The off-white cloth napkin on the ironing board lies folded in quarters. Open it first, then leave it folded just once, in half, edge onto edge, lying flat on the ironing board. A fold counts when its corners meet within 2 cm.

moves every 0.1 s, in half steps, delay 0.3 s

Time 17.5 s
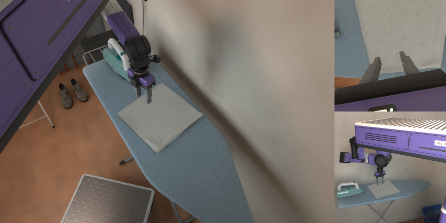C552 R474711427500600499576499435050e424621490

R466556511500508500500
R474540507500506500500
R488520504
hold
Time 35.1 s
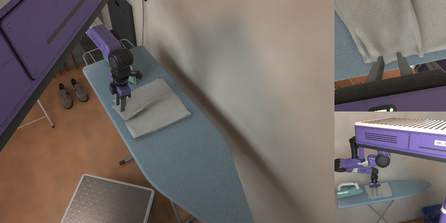C552 R446729429485598491552500415034e398629488

R490498501500490500500
R480498501501480498500
R477498502501476498500
R480498501500478500500
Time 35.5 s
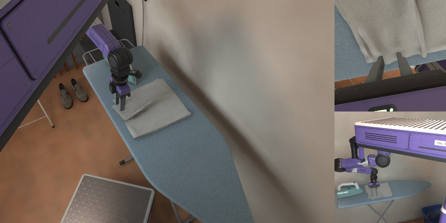C552 R445729430485598490553500415034e397628488

R488498500
R497498498502496501500
hold
R501498498500500500500
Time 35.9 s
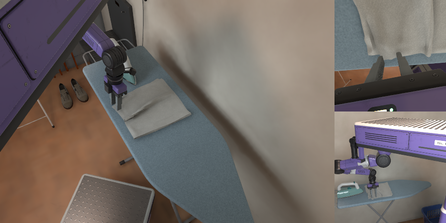C552 R441729431487598488566500425034e388628486

R500500500
R500502500
R498504499
R498506499
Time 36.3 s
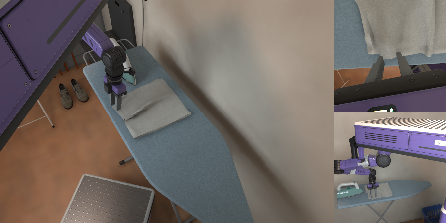C552 R441729430487599489567500426034e388629486

R501508498498500499500
R501508498
R500508500500500500500
R501508498
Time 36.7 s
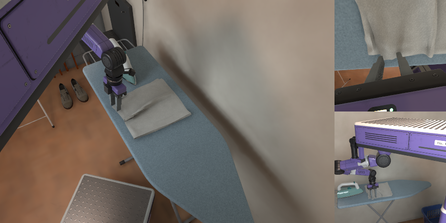C552 R440731431487598488567500425034e387629486

R501508498
R500498500
hold
hold
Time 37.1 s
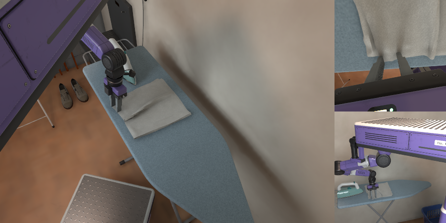C552 R440732431487598488567500425034e387630486

R501498498
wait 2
R502498497500500500490
R503498495500500500490
R503500495500500500490
R502500497502500501490
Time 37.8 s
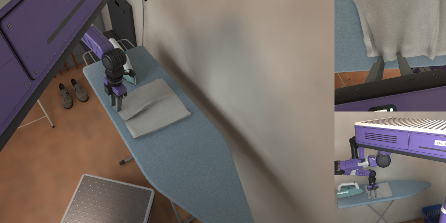C552 R440732431487598488567500425034e387630486

R502498497502500501490
R502498497500500500490
R502500497500500500493
R502500497500500500493
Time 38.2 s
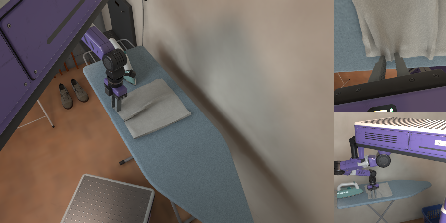C552 R441732430487598489567501426023e388631486

hold
R502496497500500500495
R506480494497500505500
R511462495496502509500
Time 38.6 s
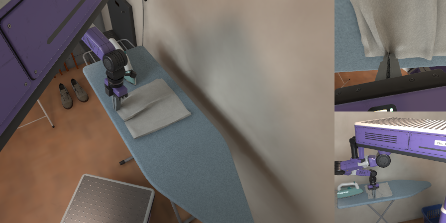C552 R441732429487598489567500425004e389631486

R515448495495504511500
R522440493493508510500
R529440493495512508500e551470514
R533444490496514507500
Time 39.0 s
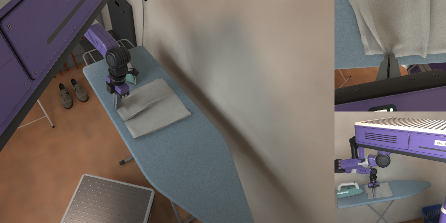C552 R443727429482598487566502425002e393629487

R527452491495512504500
R520464492496510502500
R511480495
R504494498500502500500
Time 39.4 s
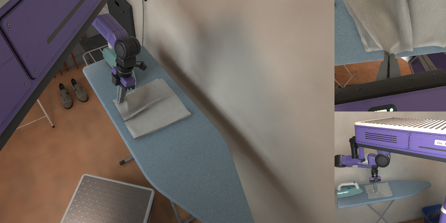C552 R449714427476596485559502419002e404622490

hold
hold
hold
R510478492
R522456485500502500500
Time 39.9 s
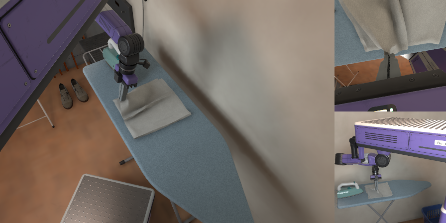C552 R451711426475596485556502417002e408619491

R531434478500504500500
R539420470498504499500
R546416463498504499500
R550420454499504497500
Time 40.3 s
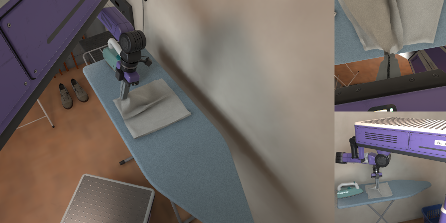C552 R454705424475596485555502417002e411617491

R555432438501504496500
R557444427501502496500
R558460419502502494500
R557472413503500492500
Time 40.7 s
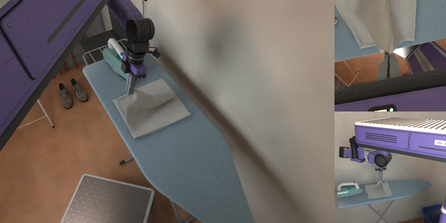C552 R465687416477596486553501415002e426608491

R553486408504500491500
R550496406504500491500
R546508404504500491500
R544520404505500489500
